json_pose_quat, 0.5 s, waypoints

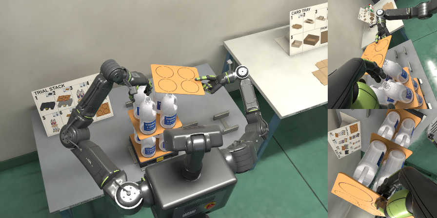R 519 -284 539, 26 91 31, -3 33 -94, 0, tips 15 39 124, 24 52 125, 6 53 124, -10 43 56, -22 42 51. L 417 42 674, -1 0 -100, -28 96 0, 52, tips 15 -13 124, 23 -80 125, 6 -80 125, -10 -40 66, -21 -40 59. Base. Camera -391 310 1684, 56 -26 -79, -38 -92 4
{"right": {"position": [0.519, -0.284, 0.539], "rotation": [0.808, -0.574, 0.115, -0.062], "gripper": 0.000, "thumb": [0.015, 0.039, 0.124], "index": [0.024, 0.052, 0.125], "middle": [0.006, 0.053, 0.124], "ring": [-0.010, 0.043, 0.056], "little": [-0.022, 0.042, 0.051]}, "left": {"position": [0.417, 0.042, 0.674], "rotation": [0.004, 0.143, -0.990, 0.001], "gripper": 0.052, "thumb": [0.015, -0.013, 0.124], "index": [0.023, -0.080, 0.125], "middle": [0.006, -0.080, 0.125], "ring": [-0.010, -0.040, 0.066], "little": [-0.021, -0.040, 0.059]}, "base": [0.000, 0.000, 0.000]}

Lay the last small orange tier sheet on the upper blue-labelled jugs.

{"right": {"position": [0.533, -0.183, 0.576], "rotation": [0.758, -0.652, 0.021, 0.007], "thumb": [0.018, 0.057, 0.117], "index": [0.022, 0.044, 0.122], "middle": [0.005, 0.048, 0.122], "little": [-0.021, 0.042, 0.052]}, "left": {"middle": [0.006, -0.081, 0.125]}}
